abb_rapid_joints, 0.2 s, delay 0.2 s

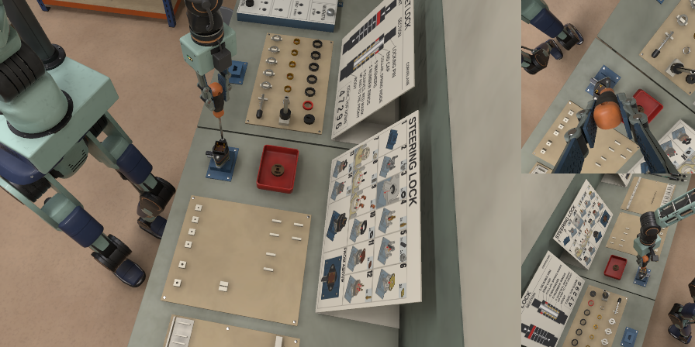R joints 4 17 43 114 -14 54 65, 374 228 1051, 0 0 -100, 32 95 0, 31. Torso joints 398. Base. Camera 762 -244 1768, -24 42 -87, 87 50 0
MoveAbsJ [3.6,16.6,42.6,114.4,-13.8,54.0,64.7], vmax, fine, tool0;
g_MoveTo 30.8;
Set_torso [397.7];
Set_base [0.0,0.0,0.0];

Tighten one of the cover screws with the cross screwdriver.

MoveAbsJ [13.1,19.8,54.4,114.7,-19.4,55.2,16.1], vmax, fine, tool0;
g_MoveTo 21.5;
Set_base [0.0,-0.1,0.0];
